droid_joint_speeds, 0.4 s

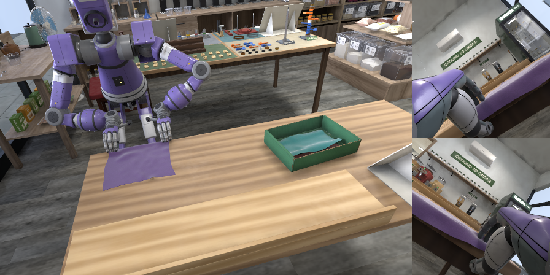R joints 46 29 -74 114 -62 -75 88, 465 -30 -7, 75 0 -66, 66 1 75, 42, tips 15 17 124, 22 75 125, 4 75 125, -13 76 121. L joints 80 58 -113 122 -55 -84 120, 466 192 -5, 76 0 -65, -65 0 -76, 42, tips 15 -18 124, 21 -74 125, 4 -74 125, -13 -77 122. Torso joints 377. Base. Camera 1449 221 658, -81 14 -57, 22 97 -7

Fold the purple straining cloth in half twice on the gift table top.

[0.01, 0.00, 0.02, 0.04, 0.02, -0.01, -0.05, 0.67, 0.000, 0.018, -0.002, 0.000, -0.012, -0.002, 0.000, -0.006, 0.000, 0.000, -0.018, 0.000, 0.05, 0.01, -0.03, 0.03, 0.01, -0.01, -0.01, 0.66, 0.001, -0.018, -0.002, -0.001, 0.009, 0.000, -0.001, 0.006, 0.000, 0.000, 0.019, 0.000, 0.000, 0.000, 0.000, 0.000]
